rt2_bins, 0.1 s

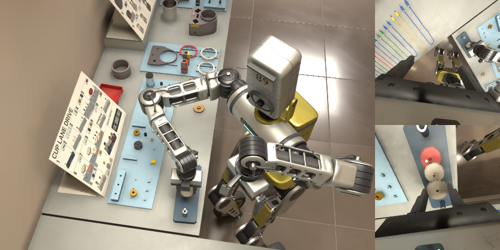R 354 -31 77, 0 0 -100, -80 60 0, 47. L 331 231 474, 0 0 -100, 0 -100 0, 110. Base. Camera 714 584 1482, -30 -50 -81, -85 52 -1

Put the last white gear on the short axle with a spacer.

0 128 128 127 128 128 128 168 128 128 128 128 128 128 0 128 128 128
